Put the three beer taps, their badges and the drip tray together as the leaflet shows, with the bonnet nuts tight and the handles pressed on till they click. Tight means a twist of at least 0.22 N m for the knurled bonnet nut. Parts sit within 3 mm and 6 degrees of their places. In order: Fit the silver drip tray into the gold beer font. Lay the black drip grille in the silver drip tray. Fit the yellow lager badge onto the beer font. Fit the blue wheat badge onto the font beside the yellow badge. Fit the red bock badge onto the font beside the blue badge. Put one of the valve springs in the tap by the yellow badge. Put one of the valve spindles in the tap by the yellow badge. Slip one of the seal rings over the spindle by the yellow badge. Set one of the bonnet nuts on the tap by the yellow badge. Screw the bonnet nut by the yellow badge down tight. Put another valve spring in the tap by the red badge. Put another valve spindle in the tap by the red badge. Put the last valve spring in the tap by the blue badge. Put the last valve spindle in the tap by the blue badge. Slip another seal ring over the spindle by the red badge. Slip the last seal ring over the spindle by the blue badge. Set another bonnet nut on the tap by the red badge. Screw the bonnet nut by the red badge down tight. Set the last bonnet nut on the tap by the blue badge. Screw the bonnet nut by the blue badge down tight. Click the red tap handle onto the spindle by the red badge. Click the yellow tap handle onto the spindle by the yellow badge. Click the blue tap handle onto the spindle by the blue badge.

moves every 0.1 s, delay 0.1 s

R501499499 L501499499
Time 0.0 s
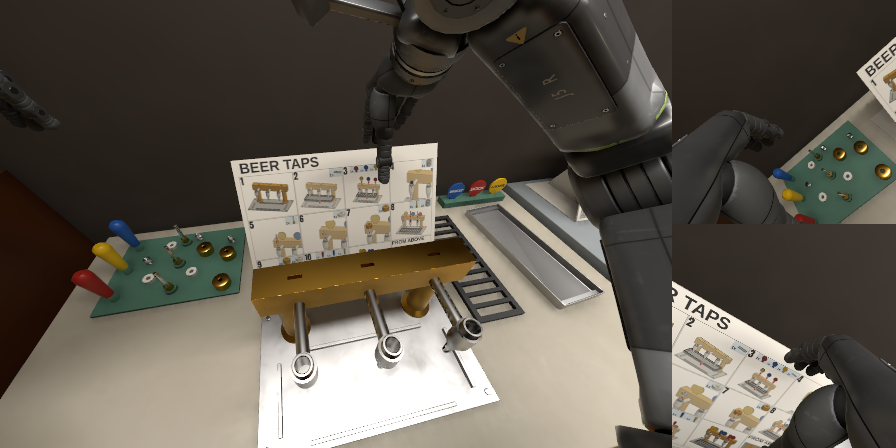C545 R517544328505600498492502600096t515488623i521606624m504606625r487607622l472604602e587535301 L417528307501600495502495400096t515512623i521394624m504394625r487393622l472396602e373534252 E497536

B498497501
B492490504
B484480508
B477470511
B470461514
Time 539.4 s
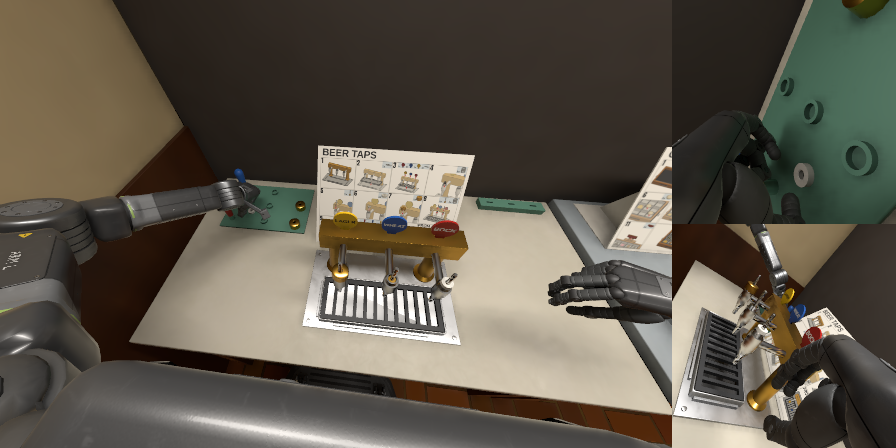C553 R605604281468592522417461540026t515526624i524567626m507568626r490540566l479539560e630561192 L423652388459591509468495406022t517479607i517428608m506457574r490460566l479461559e391570300 E507552

hold
L500500500
L500501500
L500503500
L500503499
L500503499
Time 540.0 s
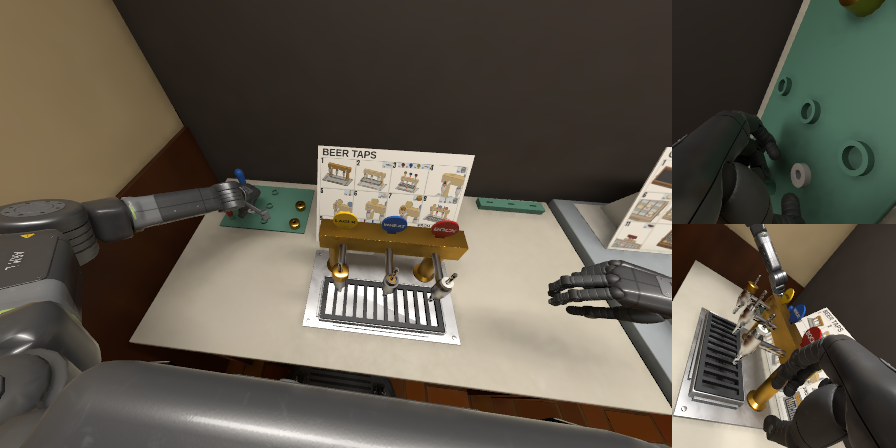C553 R605604281468592522417461540026t515526624i524567626m507568626r490540566l479539560e630561192 L423653388459591509468495406022t517479607i517428608m506457574r490460566l479461559e391571300 E507552

L500502500
L500503500
L500503500
L500503500
L500502500
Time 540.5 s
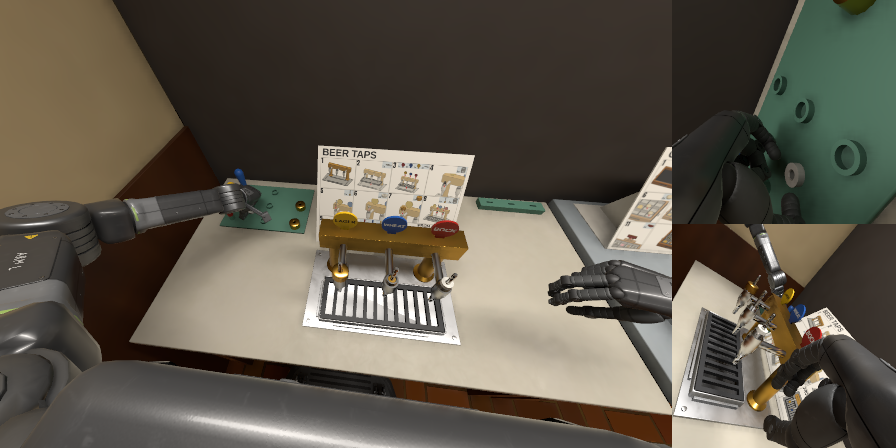C553 R605604281468592522417461540026t515526624i524567626m507568626r490540566l479539560e630561192 L423654388459591509468495406022t517479607i517428608m506457574r490460566l479461559e392572300 E507552

L500503500
L499503500
L499503500
L499503500
L500503500
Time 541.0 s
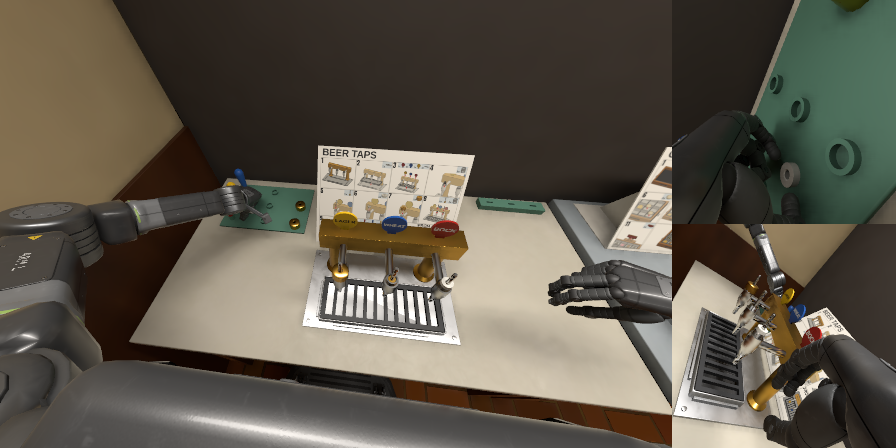C553 R605604281468592522417461540026t515526624i524567626m507568626r490540566l479539560e630561192 L423655388459591509467495406022t517479607i517428608m506457574r490460566l479461559e392572300 E507552

L500503501
L500503501
L500503501
L500502500
L499500500
hold
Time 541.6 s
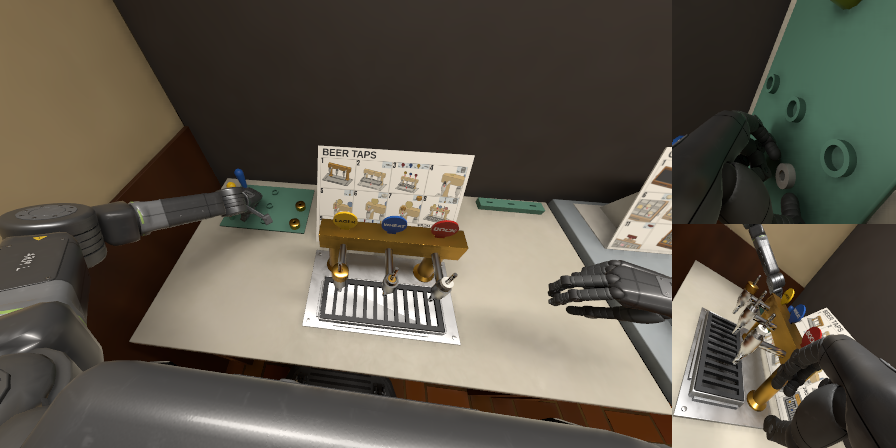C553 R605604281468592522417461540026t515526624i524567626m507568626r490540566l479539560e630561192 L424657388459591509468495406022t516479607i517428608m506457574r490460566l479461559e393573300 E507552

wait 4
Lt500499500
Lt501495500i501505500
L500501500
Li500505500
L500502500i500505500
Lt500498500
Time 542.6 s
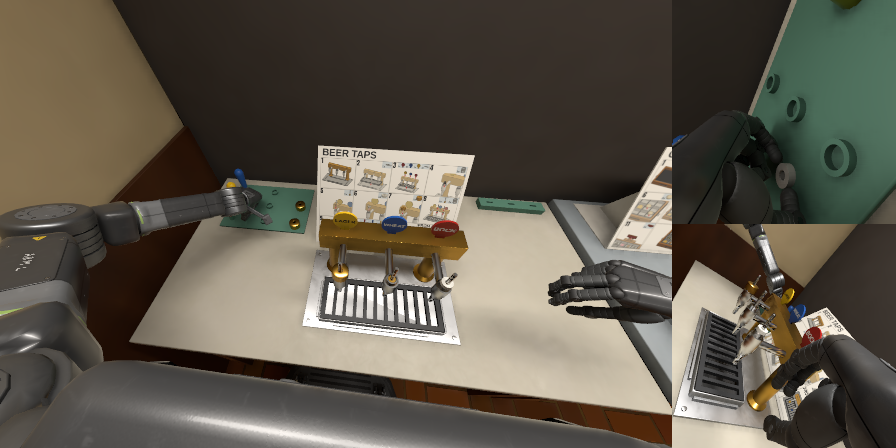C553 R605604281468592522417461540026t515526624i524567626m507568626r490540566l479539560e630561192 L424657388459591509468495406015t517475607i517432607m506457574r490460566l479461559e392573300 E507552

Lt500498500i500505501
Lt500497500i500505501
Lt500496500
Lt500499499i500501499
Lt501497498i501503498m500500497r500500497l500500498
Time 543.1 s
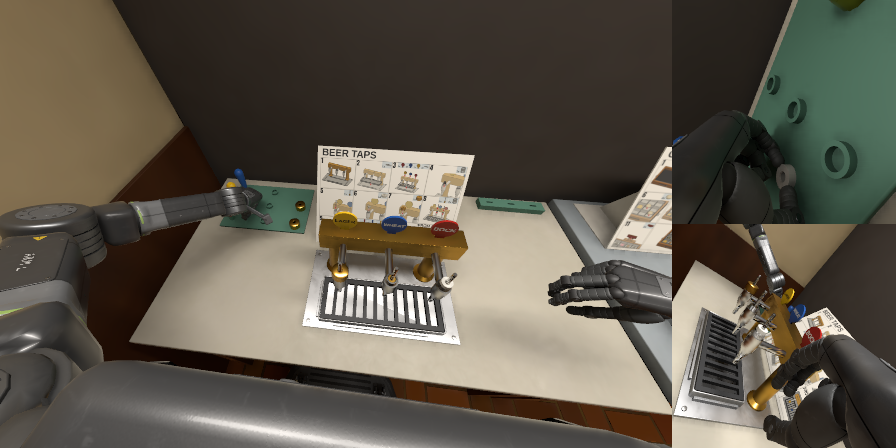C553 R605604281468592522417461540026t515526624i524567626m507568626r490540566l479539560e630561192 L424657388459591509468495406010t517472607i518437608m506457574r490460566l479461559e392573300 E507552

hold
Lt501496499i501504499m500500497r500500497l501500497
Lm500500497r500500497
Lt500498499m500500497l501499498
Lm500500497r500500497l500500498
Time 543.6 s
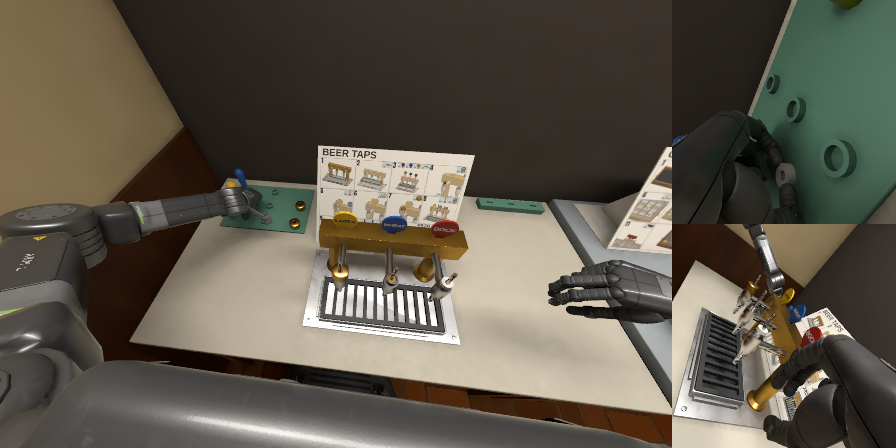C553 R605604281468592522417461540026t515526624i524567626m507568626r490540566l479539560e630561192 L424657388459591509468495406009t518471606i518437607m506457570r490460562l479461556e393573300 E507552

hold
Lm500500497r500499498l500500498
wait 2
L499498500m500499499r500499498l500499499
L500495500
L499492500
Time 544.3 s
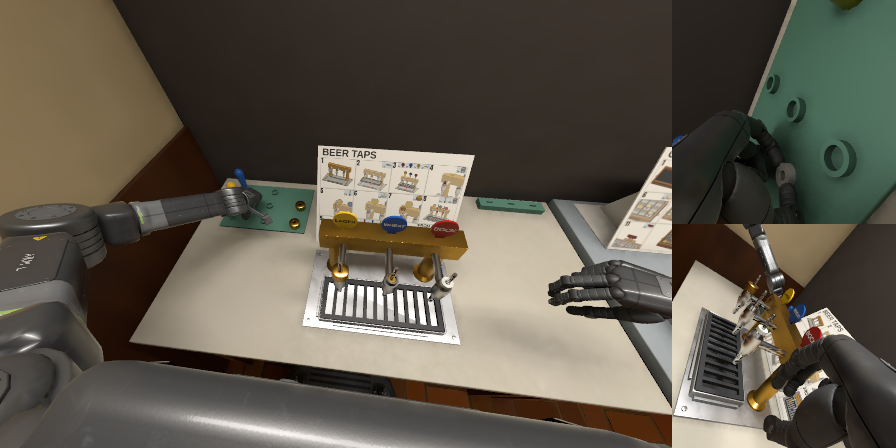C553 R605604281468592522417461540026t515526624i524567626m507568626r490540566l479539560e630561192 L424657388459591509468495406009t518470606i518437608m506456565r490459558l479460553e392573300 E507552

L500491500t499500500i500503499m500500501r500500501l500500501
L499491501m500500502
L501491501m500500502r500500502l501500502
Lt500499499m500500502
hold
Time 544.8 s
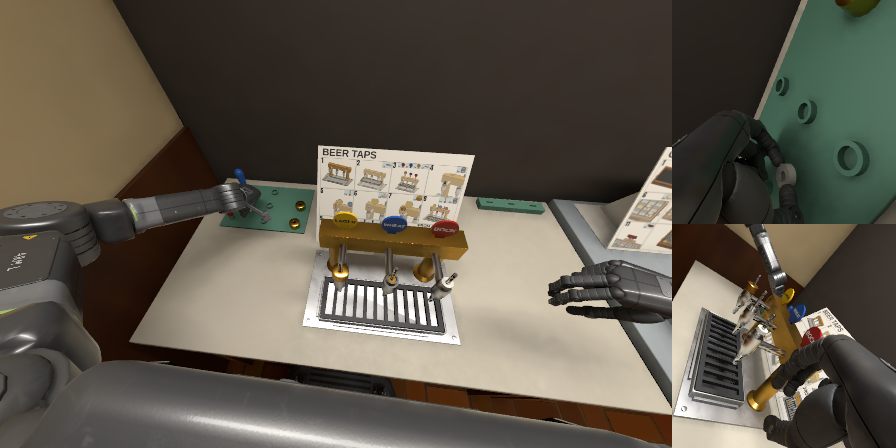C553 R605604281468592522417461540026t515526624i524567626m507568626r490540566l479539560e630561192 L424653388459591509468495406010t517471607i518437608m506456566r490458559l478459554e391571300 E507552

L499500500
hold
hold
L501493500500501501500
L503485499499501502500
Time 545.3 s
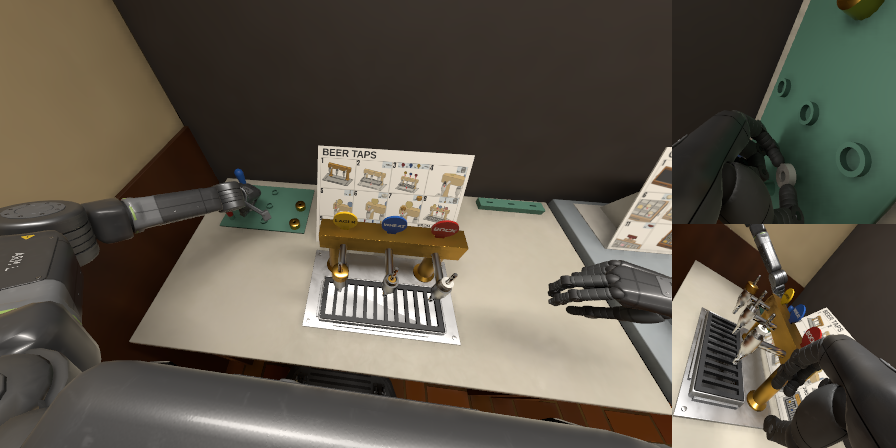C553 R605604281468592522417461540026t515526624i524567626m507568626r490540566l479539560e630561192 L424652388459591509467495406010t517471607i518437608m506456567r490458560l479459554e391571299 E507552

L506476497499501502500
L510472495499502502500
L514468493499504501500
L518465492499506501500
L520464491500508500500e495482499
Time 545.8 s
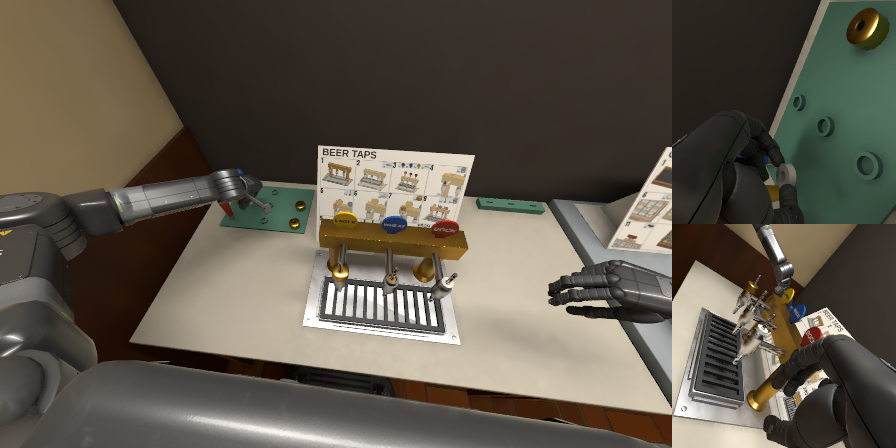C553 R605604281468592522417461540026t515526624i524567626m507568626r490540566l479539560e630561192 L428641386457590510464493407010t517471607i518437608m506456568r490458560l479459554e389567299 E507552

L521466490500509500500
L524469489499510500500
L526471487499510500500
L526472486500512500500
L526472485500513500500
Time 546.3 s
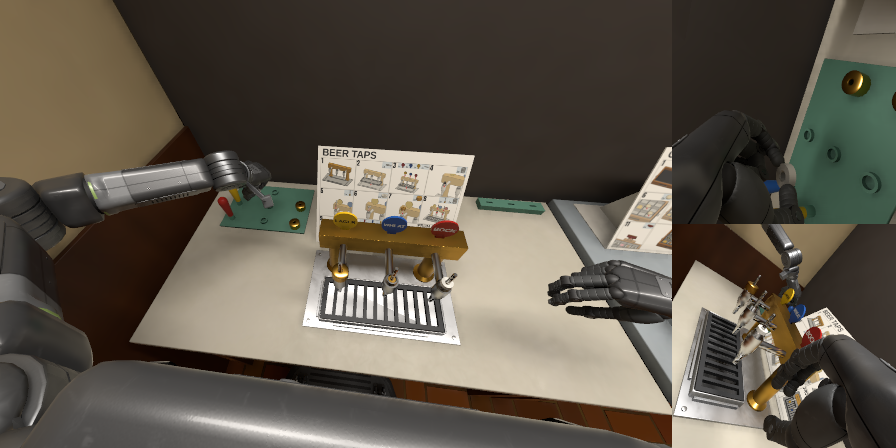C553 R605604281468592522417461540026t515526624i524567626m507568626r490540566l479539560e630561192 L441624380459589517449492414010t517471607i518437608m506456568r490458560l479459554e387560298 E507552

L525472483500515500500
L525472482499515500500
L524473480499515500500
L525473479499516500500
L525475478500516500500
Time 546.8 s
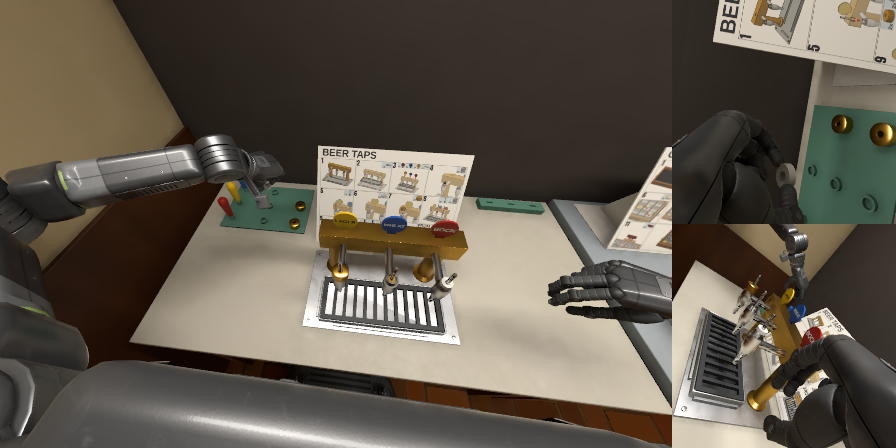C553 R605604281468592522417461540026t515526624i524567626m507568626r490540566l479539560e630561192 L455610371464589527429492430010t517471607i518437608m506456568r490458560l479459554e385555297 E507552

L525476478500516499500e499488499
L525479477500515499500
L525478477499516500500
L524478475499516500500
L524478475500517500500
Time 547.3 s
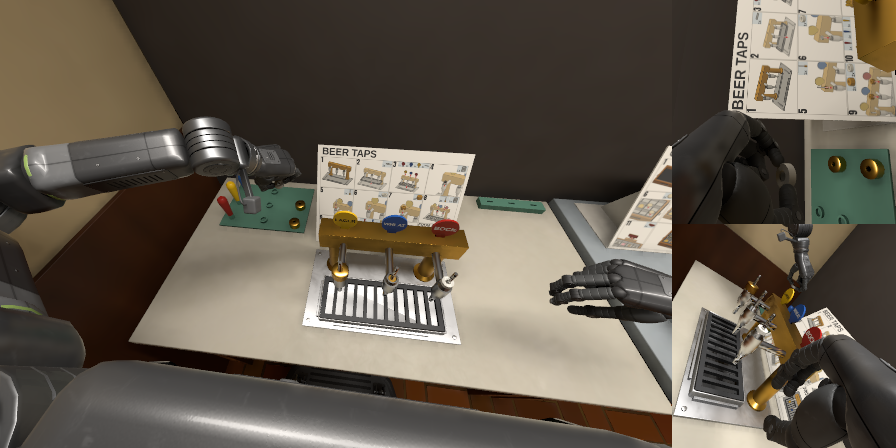C553 R605604281468592522417461540026t515526624i524567626m507568626r490540566l479539560e630561192 L469598359472589536413492452010t517471607i518437608m506456568r490458560l479459554e385549296 E507552

L524478473500517500500
L524478472499517500500
L525480471499517500500
L526484471499517499500e506489506
L526487473500517499500
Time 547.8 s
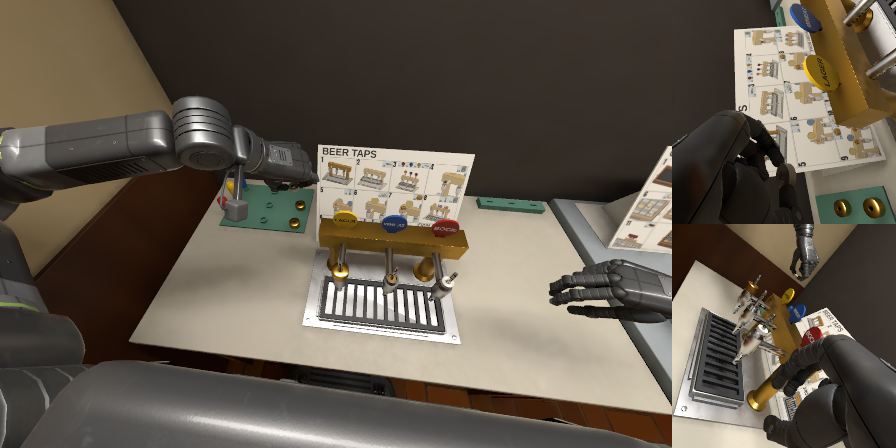C553 R605604281468592522417461540026t515526624i524567626m507568626r490540566l479539560e630561192 L483588344483589542403492479010t517471607i518437608m506456568r490458560l479459554e386545298 E507552

L526491474500517500500
L527498475499517500500
L529500476499516500500
L530501476499515499500
L531501475500514499500
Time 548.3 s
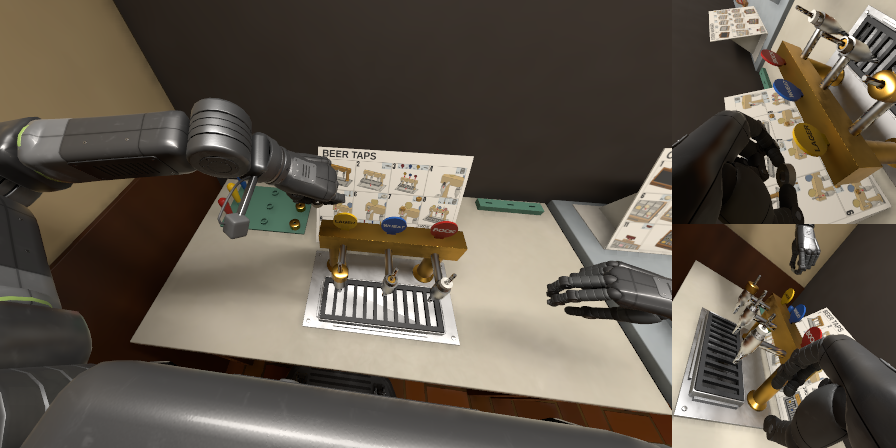C552 R605605282468592522417461540026t515526624i524567626m507568626r490540566l479539560e630561192 L498586331496589545401492507010t517471607i518437608m506456568r490458560l479459554e392543304 E507552

L531502476500514500500e523496517
L531502476500514500500
L531502477500513500500
L531503477500511499500
L531506476499510499500
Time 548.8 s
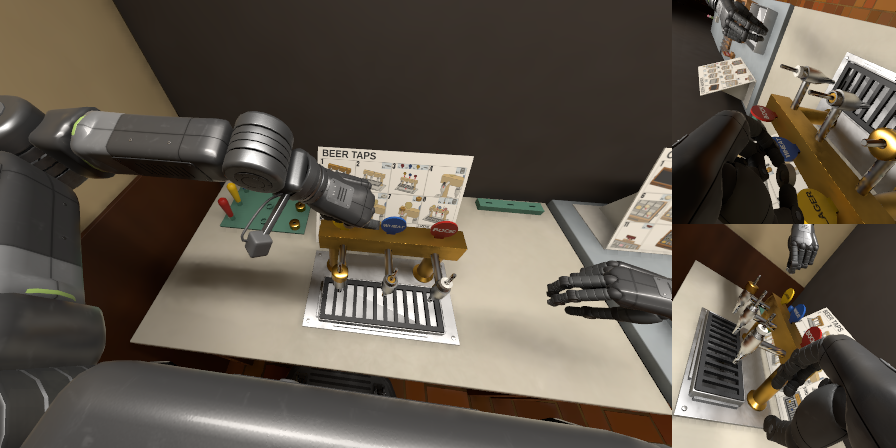C552 R605605282468592522417461540026t515526624i524567626m507568626r490540566l479539560e630561192 L515587317506589545405492530010t517471607i518437608m506456568r490458560l479459554e404542312 E507552

L530509474499508500500
L529513475500507500500e537503516
L528516476500507500500
L525518481500506499500
L521518486500504499500
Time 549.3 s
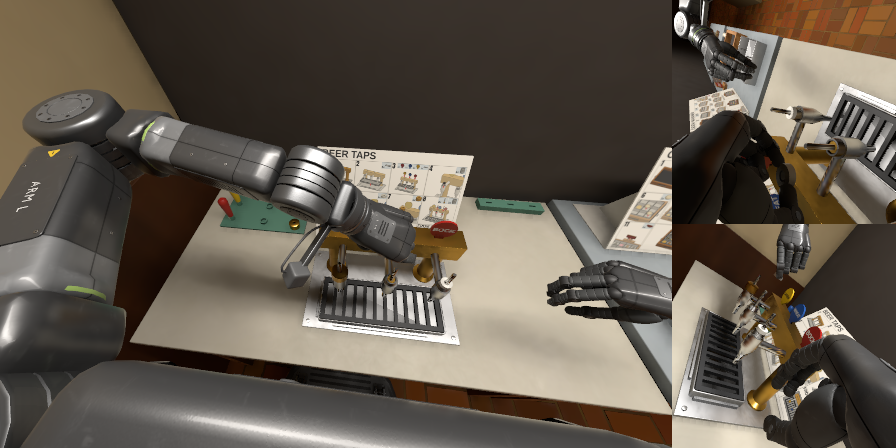C552 R604605281468592522417461540026t515526624i524567626m507568626r490540566l479539560e630561192 L530593304512590543410492542010t517471607i518437608m506456568r490458560l479459554e421543321 E507552

L515516491500503499500
L510512495
L505507498
hold
hold
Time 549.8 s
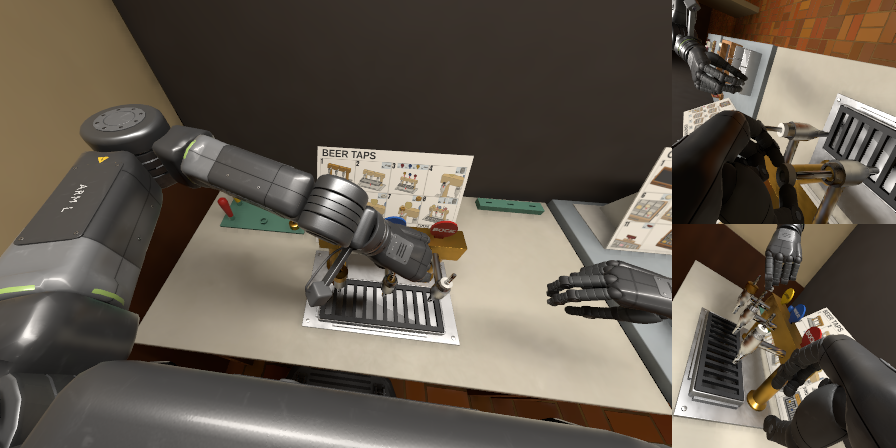C553 R604605281468592522417461540026t515526624i524567626m507568626r490540566l479539560e629561192 L536600300514589543411492545010t517471607i518437608m506456568r490458560l479459554e430549323 E507552

hold
L499501500
L498502501
L498503501
L498503501
L499503500
L499503500
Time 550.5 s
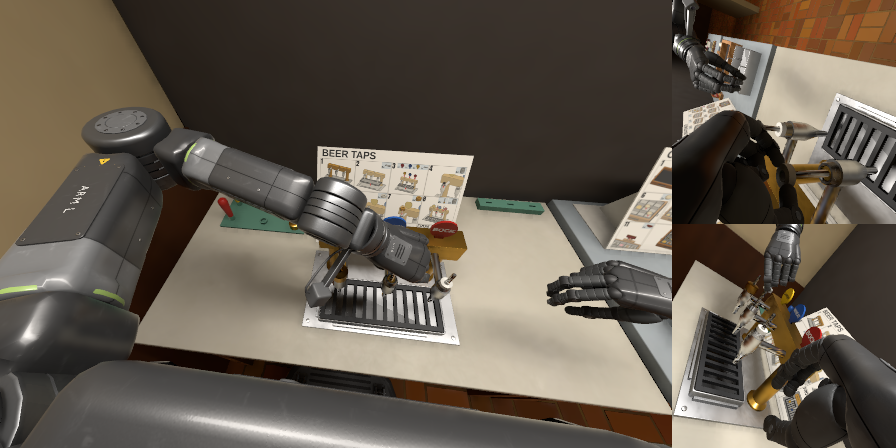C552 R604605281468592522417461540026t515526624i524567626m507568626r490540566l479539560e630561192 L536601300514589543411492545010t517471607i518437608m506456568r490458560l479459554e430550323 E507552

L499503500
L498503501
L499503501
L499503501
hold
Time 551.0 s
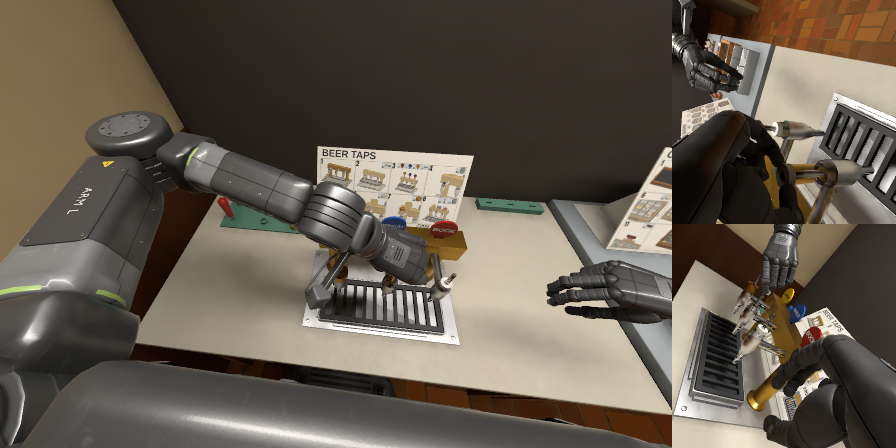C552 R604605282468592522417461540026t515526624i524567626m507568626r490540566l479539560e630561192 L536602300514589543411492545010t517471607i518437608m506456568r490458560l479459554e430551323 E507552

L499502500
L499503500
L499503500
L499503501
L500503501
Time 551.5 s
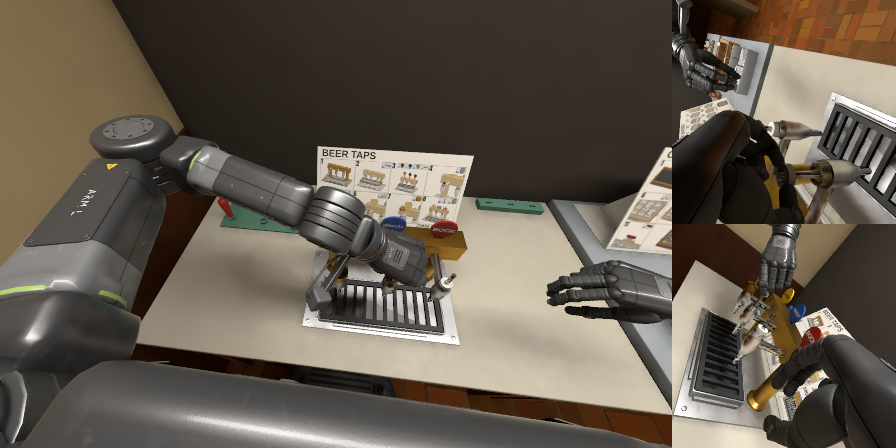C552 R604605282468592522417461540026t515526624i524567626m507568626r490540566l479539560e630561192 L536604300514589543411492545010t517471607i518437608m506456568r490458560l479459554e430552323 E507552

L499503501
L499503501
hold
hold
L499500500
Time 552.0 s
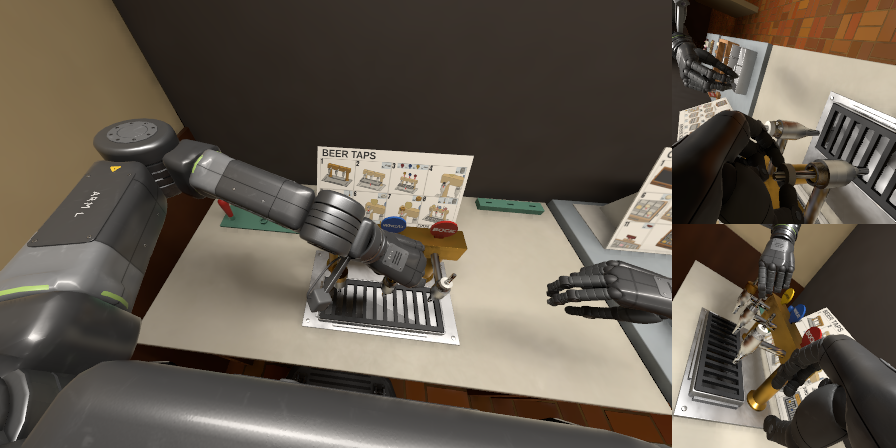C553 R604605281468592522417461540026t515526624i524567626m507568626r490540566l479539560e630561192 L536606300514589542411492545010t517471607i518437608m506456568r490458560l479459554e430554323 E507552

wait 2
L499498501r500500501
L499496501t500500499i500501500r500500501
L499495501t500501500i500499500r500500499
L499495500t500502500r500500499
L499495500t500502500i500498499
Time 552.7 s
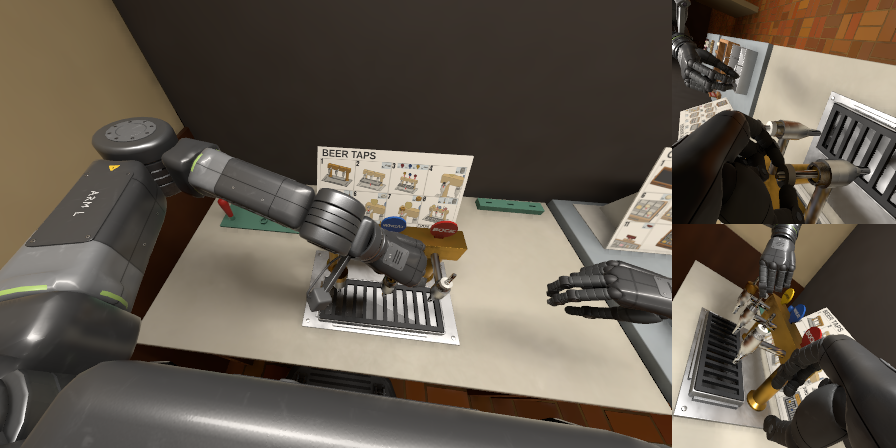C552 R604605281468592522417461540026t515526624i524567626m507568626r490540566l479539560e630561192 L536605300514589543411492545011t517472607i518436608m506456568r490458560l479459554e430553323 E507552

L498496500t500503500i500497500
L498496500t499505500i499494500m500500501r500500501l500500501
L499496501t499505500i499493500m500501504r500500502l500501502
Lm500501505
Lm500500504r500500502l500500502
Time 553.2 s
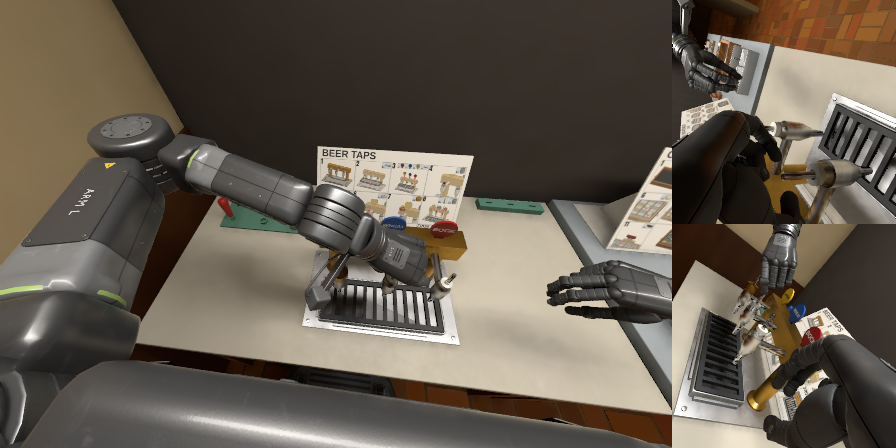C552 R604605282468592522417461540026t515526624i524567626m507568626r490540566l479539560e630561192 L536603300514589543411492545021t517478606i517429608m506457570r490458561l479460556e430552323 E507552

Lm500500503r500500502l500500502
hold
Lm500500501r499500502l500500502
Re500507500 L498495500499500500500l500501501
L498487499498499500500
L498480500496497501500r500501501l500501501
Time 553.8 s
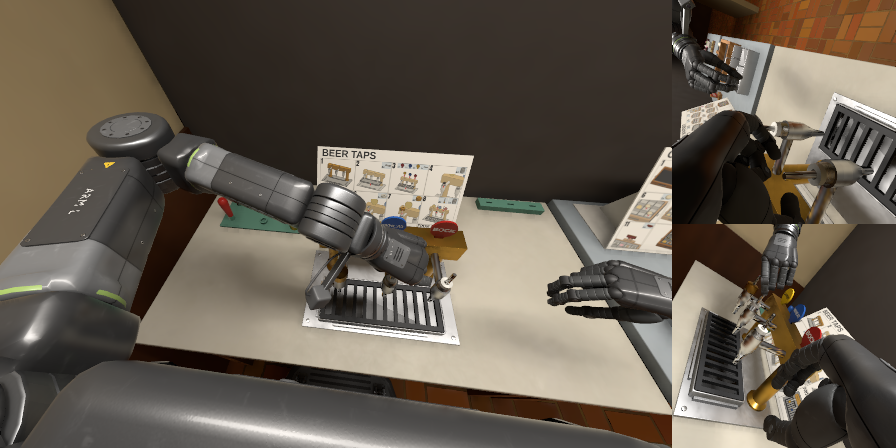C553 R604604281468592522417461540026t515526624i524567626m507568626r490540566l479539560e630561192 L536601300514590542411493545022t516479606i517427608m506457574r490458564l479460559e430551323 E507552

L498474502495495501500
L493476505493493501500
L485479508492490501500r500501501
L476483511492487502500
L469485514491486503500
